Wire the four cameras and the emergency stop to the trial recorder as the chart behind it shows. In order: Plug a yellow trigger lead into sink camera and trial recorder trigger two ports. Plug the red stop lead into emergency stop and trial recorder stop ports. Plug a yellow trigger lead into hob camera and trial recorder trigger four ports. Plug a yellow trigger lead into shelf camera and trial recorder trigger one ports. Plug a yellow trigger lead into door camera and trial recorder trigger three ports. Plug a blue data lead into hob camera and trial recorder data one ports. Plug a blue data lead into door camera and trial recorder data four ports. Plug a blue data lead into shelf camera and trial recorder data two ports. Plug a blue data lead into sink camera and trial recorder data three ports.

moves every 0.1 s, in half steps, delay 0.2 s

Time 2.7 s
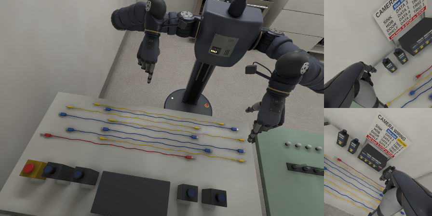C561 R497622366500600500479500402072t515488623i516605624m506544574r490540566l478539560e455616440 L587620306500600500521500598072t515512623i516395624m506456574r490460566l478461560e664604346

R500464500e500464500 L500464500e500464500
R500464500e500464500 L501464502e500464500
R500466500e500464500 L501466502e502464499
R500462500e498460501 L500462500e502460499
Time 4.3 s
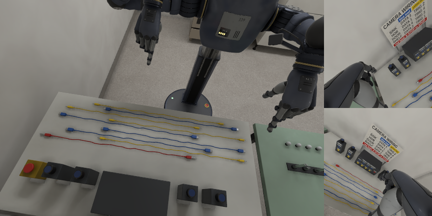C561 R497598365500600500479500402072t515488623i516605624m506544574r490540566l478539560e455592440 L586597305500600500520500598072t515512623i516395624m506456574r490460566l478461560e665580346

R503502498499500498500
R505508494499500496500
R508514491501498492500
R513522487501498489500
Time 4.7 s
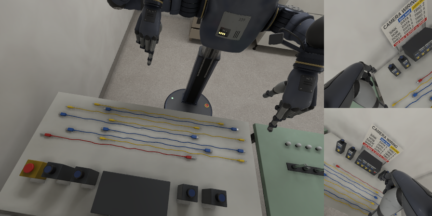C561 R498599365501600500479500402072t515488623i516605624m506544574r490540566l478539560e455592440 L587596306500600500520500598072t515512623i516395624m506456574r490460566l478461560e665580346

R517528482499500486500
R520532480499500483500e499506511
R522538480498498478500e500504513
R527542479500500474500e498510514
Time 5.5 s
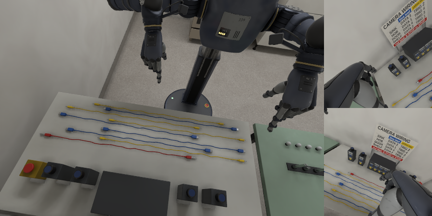C561 R509615356533594500481507402072t515488623i516605624m506544574r490540566l478539560e455596444 L587597306500600500520500598072t515512623i516395624m506456574r490460566l478461560e665580346

R531560484501510459500
R527560486501514456500
R524560489502518453500
R521560491500522452500
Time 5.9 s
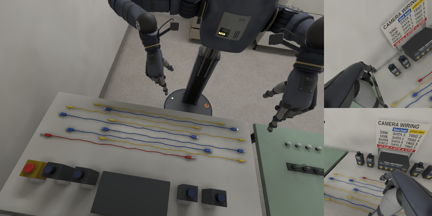C561 R516628352560580498477515404072t515488623i516605624m506544574r490540566l478539560e455599448 L587596306500600500520500598072t515512623i516395624m506456574r490460566l478461560e665580346

R516556495502526450500
R512550496502528448500
R509542493503532445500
R507528489502536440500
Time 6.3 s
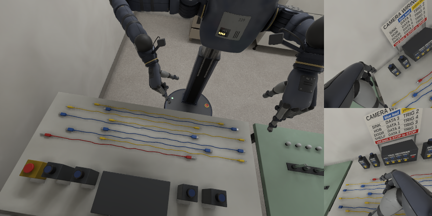C561 R521639350584552486468527409072t515488623i516605624m506544574r490540566l478539560e455601453 L587596306500600500521500598072t515512623i516395624m506456574r490460566l478461560e665580346

R506512485501538436500
R507492477501540426500
R508472468499542414500
R502454460499542404500
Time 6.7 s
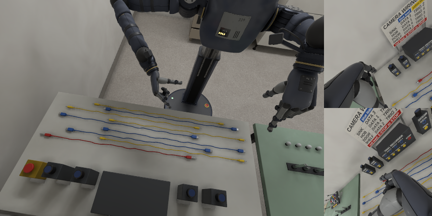C561 R523641347592514465462544419072t515488623i516605624m506544574r490540566l478539560e455603454 L587596306500600500520500598072t515512623i516395624m506456574r490460566l478461560e665580346

R494438454499540392500
R484430454498540380500
R469436461499538372500e519570462
R453452468499536364500e526580465
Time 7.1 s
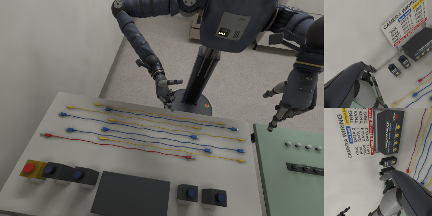C561 R522627337563452439482568428072t515488623i516605624m506544574r490540566l478539560e456611449 L587596306500600500520500598072t515512623i516395624m506456574r490460566l478461560e665580346

R441476480497534363500e531582468
R437500491494534365500
R437526503494536368500
R443550514493538374500
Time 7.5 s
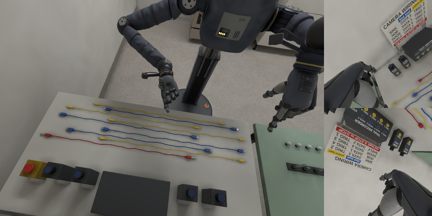C561 R507618330477429433532559426072t515488623i516605624m506544574r490540566l478539560e461627441 L587597306500600500520500598072t515512623i516395624m506456574r490460566l478461560e665580346

R451568525493540384500
R463578534495540392500
R475582542495542402500e546556500
R487582548497544414500e544548501
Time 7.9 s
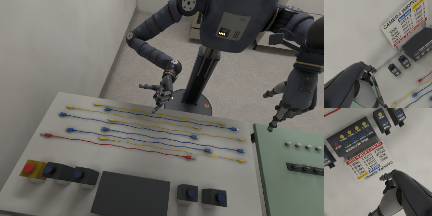C561 R492635336411489455544512411072t515488623i516605624m506544574r490540566l478539560e473647438 L587596306500600500520500598072t515512623i516395624m506456574r490460566l478461560e665580346

R495578549500544424500e542544502
R502572552501540433500e541540504
R508562549503538445500e538536506
R513554546504536454500e534530504
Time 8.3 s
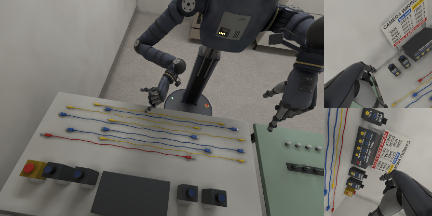C561 R490655348412544484514494401072t515488623i516605624m506544574r490540566l478539560e482656439 L587597306500600500520500598072t515512623i516395624m506456574r490460566l478461560e665580346

R515544542504532459500e529524505
R514536537504526466500e525520506
R512528531504522476500e519516505
R511522524504516482500e514512502
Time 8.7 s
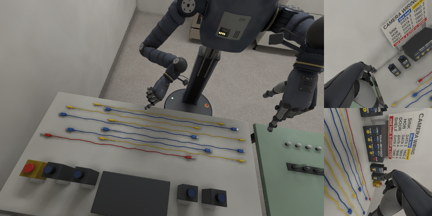C561 R493665357427568504491495401072t515488623i516605624m506544574r490540566l478539560e487661441 L587596306500600500520500598072t515512623i516395624m506456574r490460566l478461560e665580346

R508514517503510488500e508508501
R503506508502506493500e506504501
hold
R500500500
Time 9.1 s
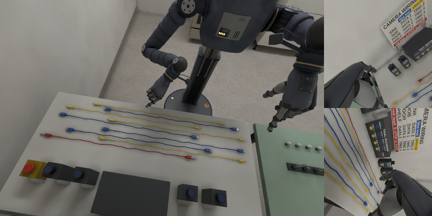C561 R496670363437577513480500402072t515488623i516605624m506544574r490540566l478539560e491664442 L587596306500600500520500598072t515512623i516395624m506456574r490460566l478461560e665580346

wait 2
B500500499
B500500494
B500500485
B500500475
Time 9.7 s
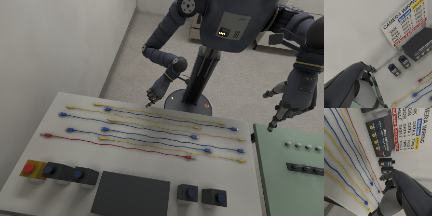C561 R495670363437577513479500402072t515488623i516605624m506544574r490540566l478539560e491664442 L586596306500600500521500598072t515512623i516395624m506456574r490460566l478461560e665580346

L496500501 B500500467
R497500502 B500500459
B500500451
L498500501 B500500443
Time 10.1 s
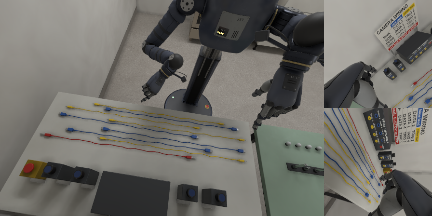C561 R488670371438577519471500404072t515488623i516605624m506544574r490540566l478539560e490664449 L574597307500600500529500596072t515512623i516395624m506456574r490460566l478461560e657580342

B500500437
R500500503 B500500432
L498498501 B500500427
B500500423
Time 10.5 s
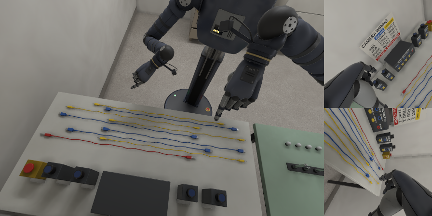C561 R474670395443577531452500412072t515488623i516605624m506544574r490540566l478539560e492663472 L544597314500600500548500588072t515512623i516395624m506456574r490460566l478461560e631580331

R498500501 B500500421
B500500420
L501500502 B500500419
B500500419
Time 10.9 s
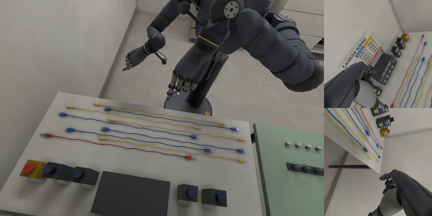C561 R464670422451577542435500424072t515488623i516605624m506544574r490540566l478539560e497663491 L516596328500600500565500576072t515512623i516395624m506456574r490460566l478461560e608580327

B500500421
B500500423
B500500427
B500500432
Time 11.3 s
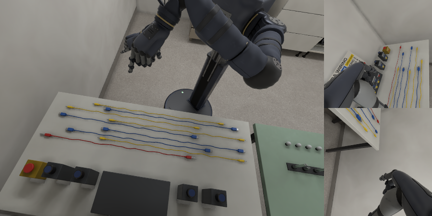C561 R460670459464577553417500444072t515488623i516605624m506544574r490540566l478539560e512663519 L485597355500600500583500556072t515512623i516395624m506456574r490460566l478461560e570580329

B500500438
B500500444
B500500451
R500500497 B500500459
